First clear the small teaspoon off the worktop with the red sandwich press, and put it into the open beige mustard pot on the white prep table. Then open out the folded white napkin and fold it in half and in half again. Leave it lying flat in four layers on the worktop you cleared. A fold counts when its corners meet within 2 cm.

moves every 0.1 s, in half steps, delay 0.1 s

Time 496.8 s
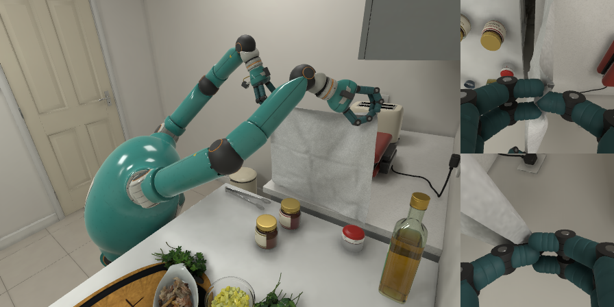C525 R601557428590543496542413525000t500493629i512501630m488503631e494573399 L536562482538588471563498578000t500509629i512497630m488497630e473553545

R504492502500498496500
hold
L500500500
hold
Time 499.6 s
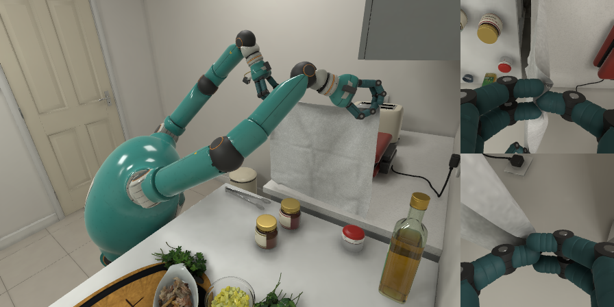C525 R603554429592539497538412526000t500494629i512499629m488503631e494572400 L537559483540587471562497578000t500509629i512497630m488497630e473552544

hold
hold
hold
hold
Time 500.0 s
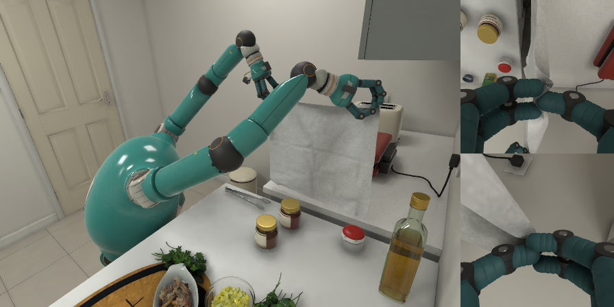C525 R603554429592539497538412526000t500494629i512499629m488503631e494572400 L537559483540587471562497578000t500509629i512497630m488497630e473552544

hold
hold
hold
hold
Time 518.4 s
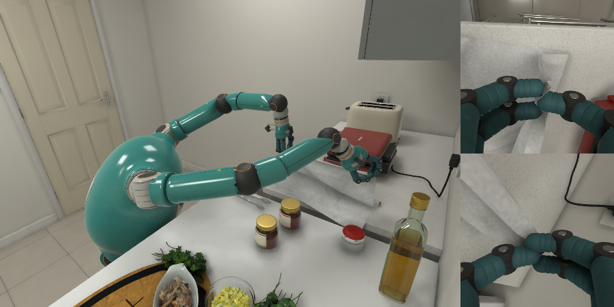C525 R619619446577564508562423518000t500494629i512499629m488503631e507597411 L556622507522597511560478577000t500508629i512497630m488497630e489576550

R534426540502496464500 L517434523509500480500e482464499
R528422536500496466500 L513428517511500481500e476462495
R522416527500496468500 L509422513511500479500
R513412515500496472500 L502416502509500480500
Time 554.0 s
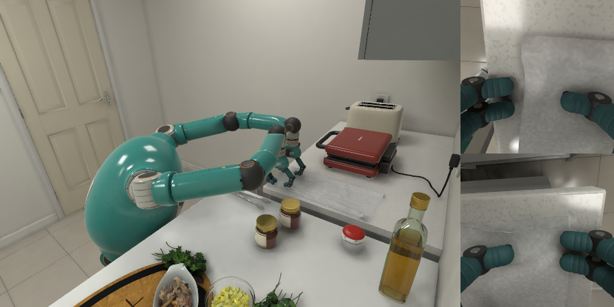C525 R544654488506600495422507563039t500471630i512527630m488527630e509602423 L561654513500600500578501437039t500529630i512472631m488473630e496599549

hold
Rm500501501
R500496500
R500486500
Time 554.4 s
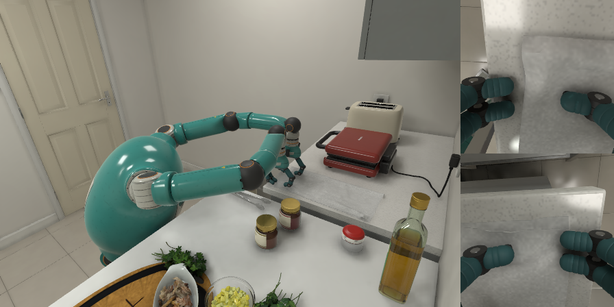C525 R544654488506600495422507563039t500471630i512527630m488527630e509602423 L561654513500600500578501437040t500529630i512472631m488473630e496599549

R500480504
R499478514502500500500
R499480524504500502500m500500499
R496480530504500504500
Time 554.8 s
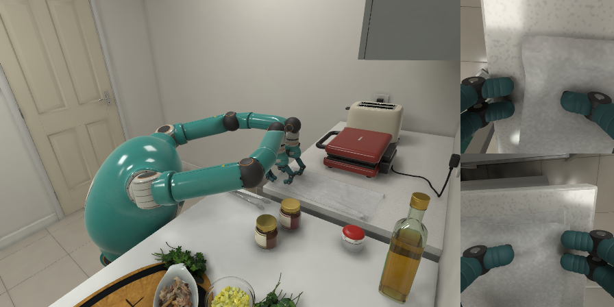C525 R544651489506600496422507563040t500471630i512528631m488528631e509600424 L561653513500600500578501437040t500529630i512472631m488473630e496599549

R497486526
R499494512
hold
hold
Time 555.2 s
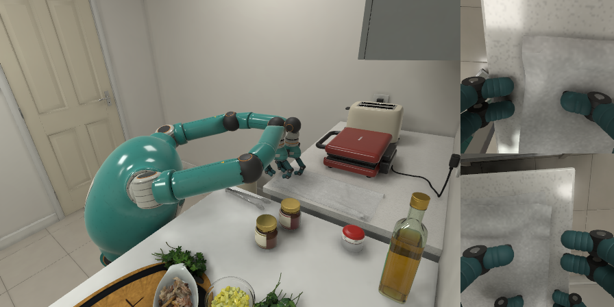C525 R544647494504600497422505563040t500471630i512528631m488528630e509599429 L561653513500600500578501437040t500529630i512472631m488473630e496599549

R500516498500500502500 L502498500496500496500m500499500
R500528498 L502496500494500494500t500501500
R500530500 L502498500496500494500
R500522500 Lt500500499
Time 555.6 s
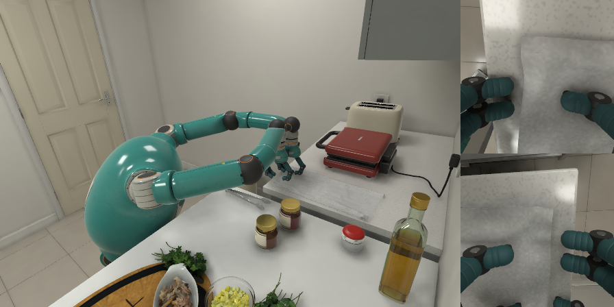C525 R544651494503600497422504563040t500471630i512528631m488528630e509601428 L562653513502600498578497437040t500529630i512472631m488472630e496598552

R500512500 L502500498
hold
L500502500
hold
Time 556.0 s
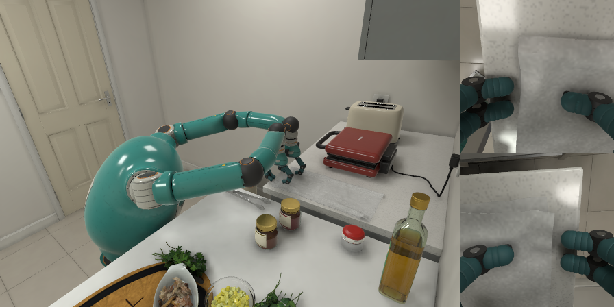C525 R544654494503600497422504563040t500471630i512528631m488528630e509602428 L562653513503600498578496437040t500529629i512472631m488472630e496598552

Li500499500
L500504500
L500508500
L500500500
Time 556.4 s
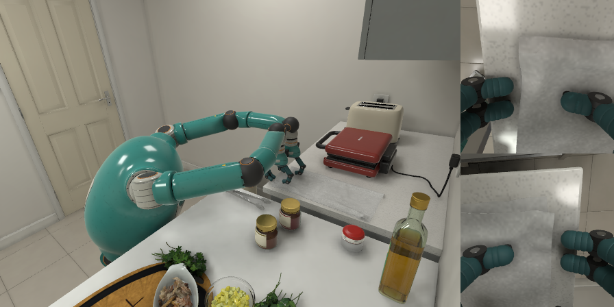C525 R543654494503600497422504563040t500471630i512528631m488528630e509602428 L562654513504600498578496437040t500529629i512472630m488472630e496598552

Lm500499501
hold
hold
hold
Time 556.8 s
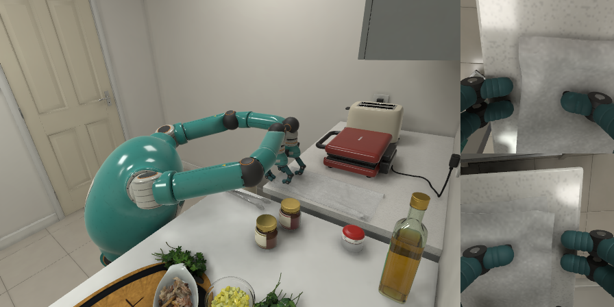C525 R544654494503600497422504563040t500471630i512528631m488528630e509602428 L562654513503600498578496437041t500529629i512472630m488472630e496598552

hold
hold
R500504500
R500508500
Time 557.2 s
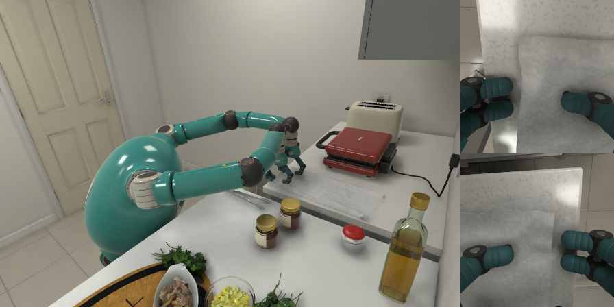C525 R543654494503600497422504563040t500471630i512528631m488528630e509602428 L562653513503600498578496437041t500529629i512471630m488471630e496598552

R500512500
R500512500
R500500500
Rt500499500m500501501
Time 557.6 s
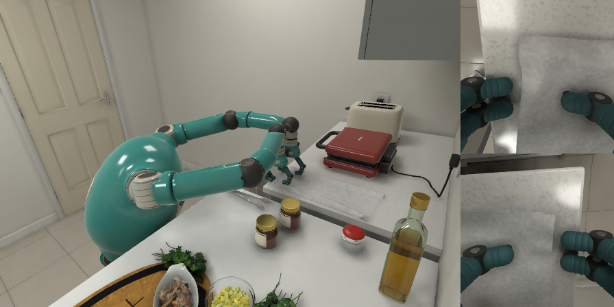C525 R543655494503600498422504563040t500471630i512528630m488528630e509603428 L562653513503600498578496437041t500529629i512471630m488471631e496598552

Ri500501501
R500500500
hold
hold
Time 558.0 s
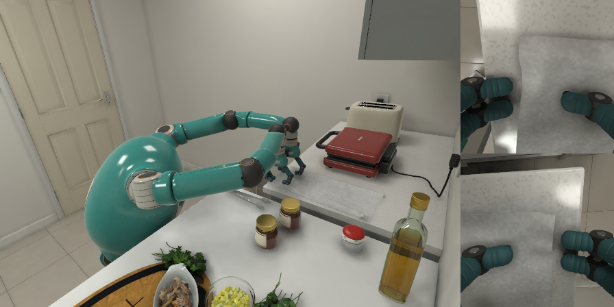C525 R543655494503600497422504563041t500470630i512528631m488528631e509603428 L562653513503600498578496437041t500529629i512471630m488471630e496598552

Rt500506500i500495500m500495500 Lt500495500i500505500m500505500
hold
Ri500495500m500495500 Li500505500m500505500
Rt500503500i500495500m500495500 Lt500498500i500505500m500505500
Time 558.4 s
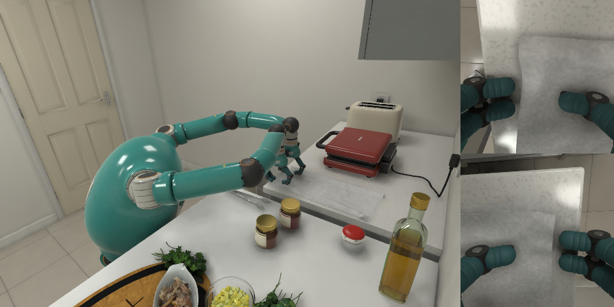C525 R543655494503600497422504563034t500474630i512525631m488525631e509603428 L562654513503600498578496437035t500526629i512474630m488474630e496598552

Ri500495500m500495500 Lt500498500i500505500m500505500
Rt500502500i500495500m500495500 Li500505500m500505500
Rt500503500i500495500m500495500 Lt500497500i500505500m500505500
Rt500504500i500495500m500495500 Lt500497500i500505500m500505500
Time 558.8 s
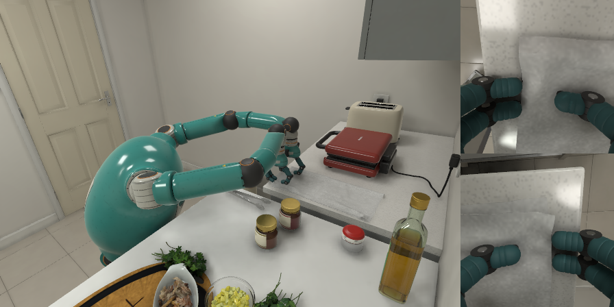C525 R543655494503600497422504563026t500477630i512520631m488520631e509603428 L562654513503600498578496437026t500523629i512480630m488480630e496598552

R500502500t500504500i500495500m500495500 Lt500496500i500505500m500505500
R500504500t500504500i500495500m500495500 Lt500496500i500505500m500505500
R500504500t500504500i500495500m500495500 Lt500496500i500505500m500505500
R500504500t500504500i500495500m500495500 L500502500t500496500i500505500m500505500
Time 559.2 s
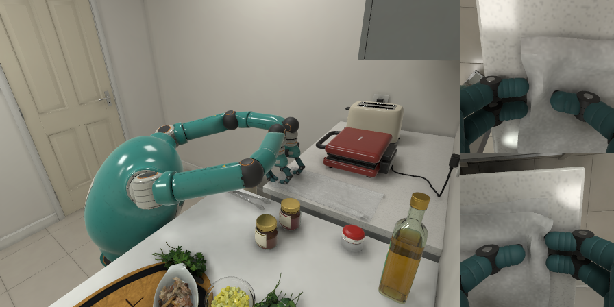C525 R543655494503600497422504563016t500481630i512514630m488514631e509603428 L562654513503600498578496437017t500520629i512486631m488485630e496598552

Rt500504500i500495500m500495500 L500504500t500496500i500505500m500505500
Rt500504500i500495500m500495500 L500504500t500496500i500505500m500505500
Rt500504500i500495500m500495500 L500506500t500496500i500505500m500505500
R500504500t500504500i500495500m500495500 Lt500496500i500505500m500505500
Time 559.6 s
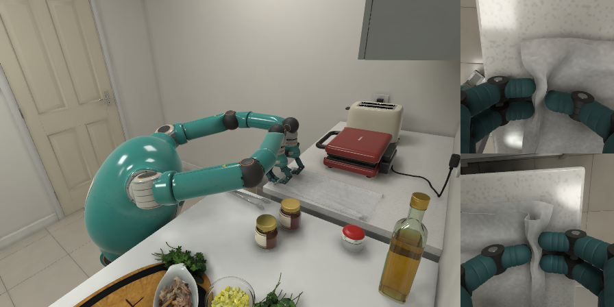C525 R543655494503600497422504563005t500486629i512508630m488509631e509603428 L562654513504600498578496437007t500515629i512491630m488491630e496598553

Rt500504500i500495500m500495500 Lt500496500i500505500m500505500
Rt500504500i500495500m500495500 L502504500t500496500i500505500m500504500
Rt500504500i500496500m500495500 Lt500496500i500505500m500505500
Rt500502499i500498499m500498499 Lt500496500
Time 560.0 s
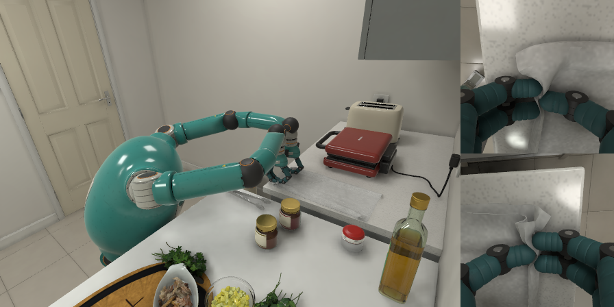C525 R543655494503600497422504563000t500490629i512504631m488504631e509603428 L562654513504600498578496437000t500511629i512496630m488496630e496599553

Rt500505497i500496497m500495497 Lt500498499i500502499m500502499
Rt500508495i500493496m500493496 Lt500494497i500505497m500505497
Rm500493496 Lt500491494i500507495m500507495
Lt500492495m500507496
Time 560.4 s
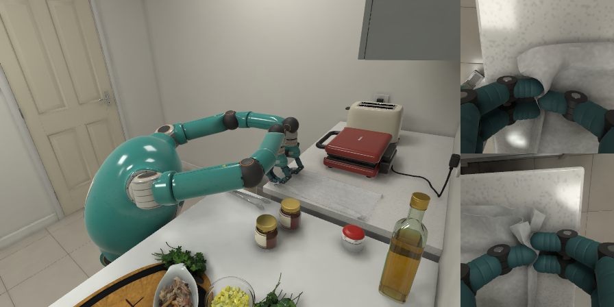C525 R543655494503600497422504563000t500490629i512503630m488503631e509603428 L562654513504600498578496437000t500510630i512497631m488496631e496599552

Lt500492495
hold
hold
R500488502 L500486504
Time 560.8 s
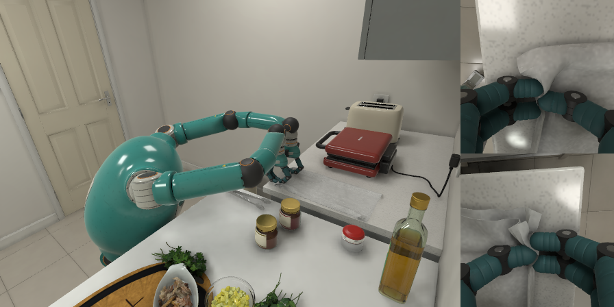C525 R543655494503600497422504563000t500490629i512502630m488503631e509603428 L562654513504600498578496437000t500510629i512497631m488497630e496599552

R500472504 L498470506
R498460506 L498460508
R496460506 L498462508
R498462506 L498464508
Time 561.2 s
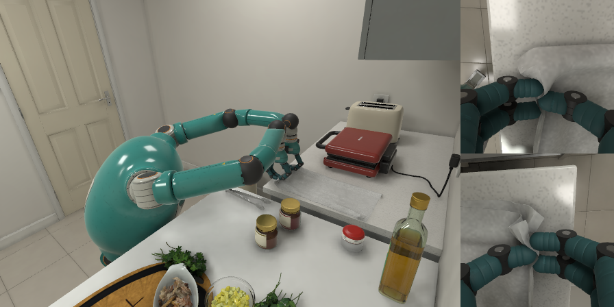C525 R543650495503600497422504563000t500490629i512502631m488503631e509600429 L561648514504600498578496437000t500510629i512497631m488497631e495596553

R498468504 L498468506
R498480504 L500480504
hold
hold
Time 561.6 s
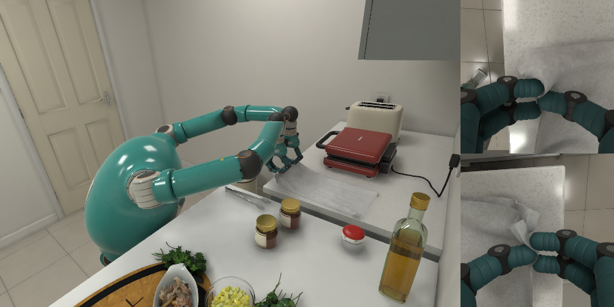C525 R543643496503600497422504563000t500490629i512502631m488503631e508597431 L561642515504600498578496437000t500510629i512497631m488497631e495593553

hold
hold
hold
hold
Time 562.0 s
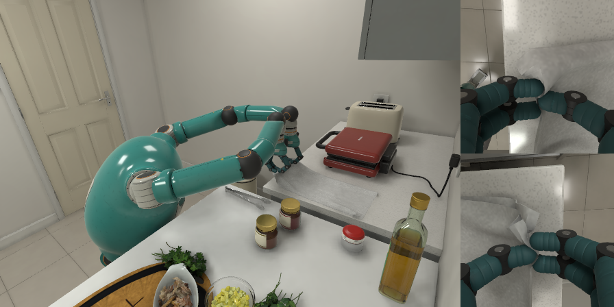C525 R543643496503600497422504563000t500490629i512502631m488503631e508597431 L561642515504600498578496437000t500510629i512497631m488497631e495593553

R496482506 L494482508
R491460512 L489460513498500502500
R489442517 L485442517
R487436519 L481438517
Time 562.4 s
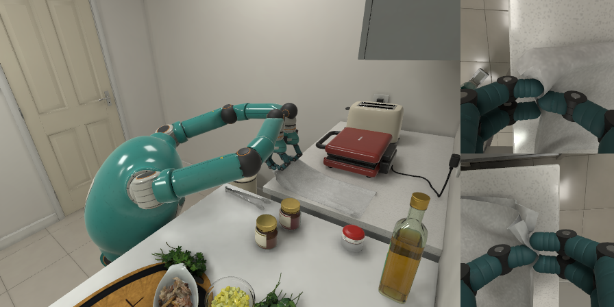C525 R542639497503600497422504563000t500490629i512502631m488503631e508595433 L560637516503600497578496437000t500510629i512497631m488497631e494590554

R485434519e483450525 L481434519
R485432519502498502500e480446527 L483432519502500502500
R485432519504500504500t500508495e480456527 L485432517504500504500
R485436517504500504500e478456527 L485436515504500504500
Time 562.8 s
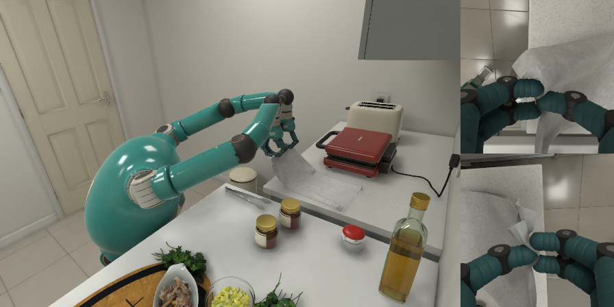C525 R539624501503600498422504563000t500490629i512502631m488502631e504585438 L556623520503600497578496437000t500510629i512497631m488497630e491583557

R487446513e481462523 L487448513502500504500
R491458512502500502500e485476519 L491460512502500502500
R494478508 L496478506502500502500
hold
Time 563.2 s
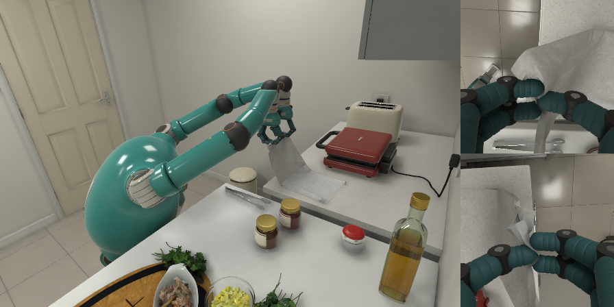C525 R536612505500600500422500563000t500490629i512502631m488503631e500577443 L553611524500600499578499437000t500510629i512497631m488497630e489578554

L500500498
hold
hold
hold
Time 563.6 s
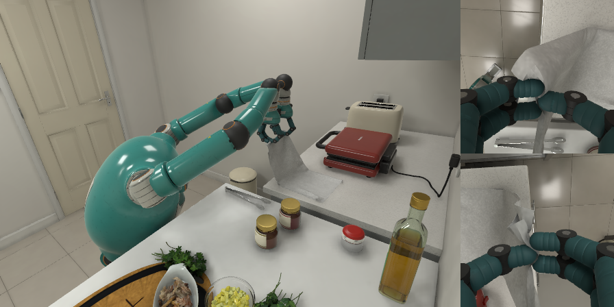C525 R536611505500600500422500563000t500490629i512502631m488502631e500577444 L553610524499600499578500437000t500510629i512497631m488497630e489577553

hold
hold
R483500509 L483500509
R467498520e490482499 L467498520
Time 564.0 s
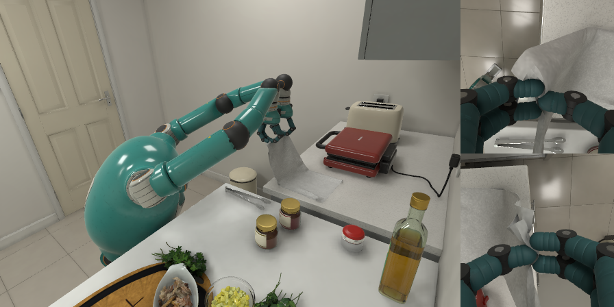C525 R536611505500600500422500563000t500490629i512502631m488502631e500577444 L553610524499600499578500437000t500510629i512497631m488497630e489577553

R460498526e490480503 L458498526500500498500
R465498522e494490504 L463498522
R479500513 L479500511
hold
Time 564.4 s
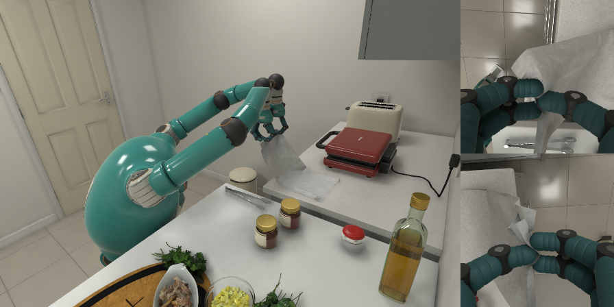C525 R528611510500600500422500563000t500490629i512502631m488502631e498574444 L545610528501600500578499437000t500510629i512497631m488497630e485576566

hold
hold
hold
hold
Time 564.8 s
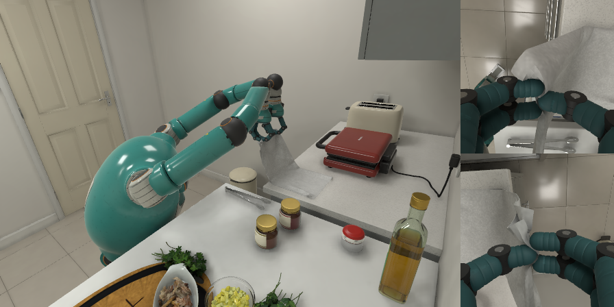C525 R528611510500600500422500563000t500490629i512502631m488502631e498574444 L544610528500600500578500437000t500510629i512497631m488497630e485576567

R500500500 L500500500
hold
hold
R517496485 L517496487498500498500
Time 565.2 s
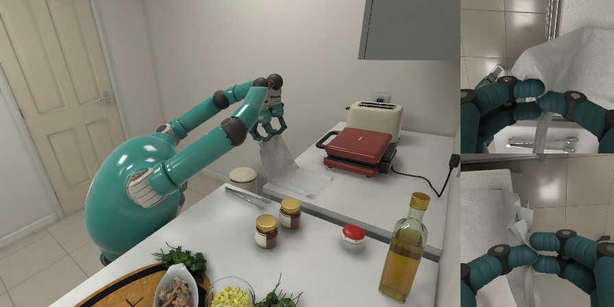C525 R528611510500600500422500563000t500490629i512502631m488502631e498574444 L544610528500600500578500437000t500510629i512497631m488497630e485576567

R536494472 L536494472496500496500
R546496461 L546496461494500494500
R548498459 L550496459494500492500
R548500461496500494500 L548500461491500485500
